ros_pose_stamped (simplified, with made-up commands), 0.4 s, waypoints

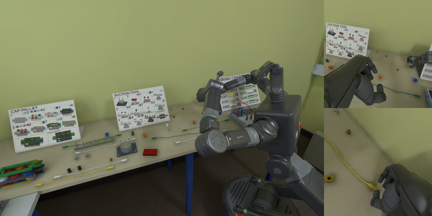R 601 -229 805, 0 1 -100, 97 -23 -1, 11, tips 18 28 106, 17 66 108, 7 43 74, -10 40 66, -21 39 60. L 420 144 1068, 0 -65 -76, -100 0 0, 18, tips 17 -24 106, 17 -70 108, 6 -44 75, -10 -40 66, -21 -39 59. Base. Camera -28 994 1496, 63 -62 -46, -72 -69 -6
right_pose: {position: {x: 0.6010, y: -0.2285, z: 0.8049}, orientation: {x: -0.785, y: -0.620, z: 0.000, w: 0.004}}
right_gripper: {position: 0.0111}
right_thumb: {thumb_x: 0.0176, thumb_y: 0.0284, thumb_z: 0.1062}
right_index: {index_x: 0.0174, index_y: 0.0656, index_z: 0.1080}
right_middle: {middle_x: 0.0065, middle_y: 0.0434, middle_z: 0.0740}
right_ring: {ring_x: -0.0100, ring_y: 0.0401, ring_z: 0.0659}
right_little: {little_x: -0.0214, little_y: 0.0389, little_z: 0.0597}
left_pose: {position: {x: 0.4201, y: 0.1445, z: 1.0683}, orientation: {x: 0.664, y: -0.664, z: 0.245, w: 0.241}}
left_gripper: {position: 0.0181}
left_thumb: {thumb_x: 0.0170, thumb_y: -0.0236, thumb_z: 0.1064}
left_index: {index_x: 0.0173, index_y: -0.0700, index_z: 0.1076}
left_middle: {middle_x: 0.0058, middle_y: -0.0435, middle_z: 0.0746}
left_ring: {ring_x: -0.0096, ring_y: -0.0403, ring_z: 0.0660}
left_little: {little_x: -0.0210, little_y: -0.0391, little_z: 0.0594}
base: {forward: 0.0000, left: 0.0000, turn_left: 0.000}

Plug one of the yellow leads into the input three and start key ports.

right_pose: {position: {x: 0.6051, y: -0.2281, z: 0.7733}, orientation: {x: -0.792, y: -0.611, z: 0.000, w: 0.004}}
right_gripper: {position: 0.0113}
right_thumb: {thumb_x: 0.0176, thumb_y: 0.0282, thumb_z: 0.1063}
right_index: {index_x: 0.0172, index_y: 0.0654, index_z: 0.1076}
right_middle: {middle_x: 0.0065, middle_y: 0.0435, middle_z: 0.0742}
right_ring: {ring_x: -0.0104, ring_y: 0.0405, ring_z: 0.0661}
right_little: {little_x: -0.0211, little_y: 0.0390, little_z: 0.0599}
left_pose: {position: {x: 0.4197, y: 0.1441, z: 1.0686}, orientation: {x: 0.664, y: -0.664, z: 0.245, w: 0.241}}
left_gripper: {position: 0.0185}
left_thumb: {thumb_x: 0.0170, thumb_y: -0.0239, thumb_z: 0.1064}
left_index: {index_x: 0.0174, index_y: -0.0695, index_z: 0.1075}
left_middle: {middle_x: 0.0057, middle_y: -0.0435, middle_z: 0.0747}
left_ring: {ring_x: -0.0097, ring_y: -0.0403, ring_z: 0.0659}
left_little: {little_x: -0.0207, little_y: -0.0391, little_z: 0.0594}
base: {forward: -0.0001, left: 0.0001, turn_left: 0.000}
